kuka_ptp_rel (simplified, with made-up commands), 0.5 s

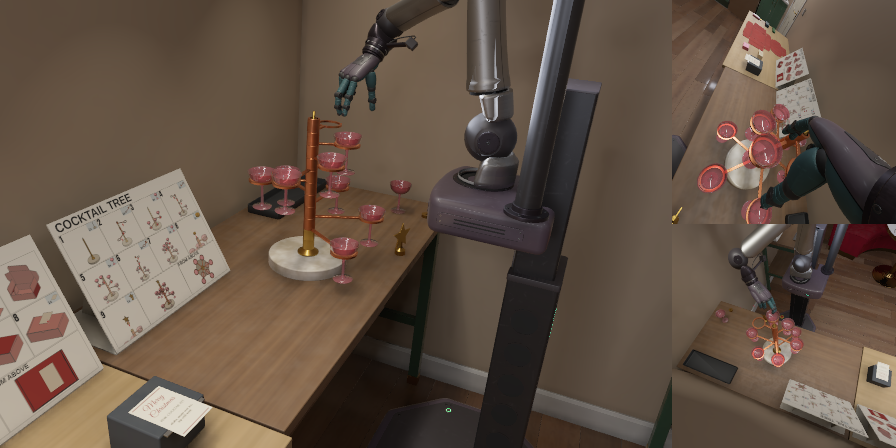R joints -7 12 -41 105 45 80 -115, 418 -71 436, 0 1 -100, 37 93 1, 95, tips 15 -8 124, 24 102 125, 6 101 126, -10 40 66, -21 39 59. Torso joints 782. Base. Camera -151 1326 775, 37 -84 -41, -90 -42 6

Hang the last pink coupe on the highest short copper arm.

PTP_REL {A1 10.86, A2 8.59, A3 -6.55, A4 -2.44, A5 5.66, A6 2.71, A7 -6.67}
GRIP(95.0)
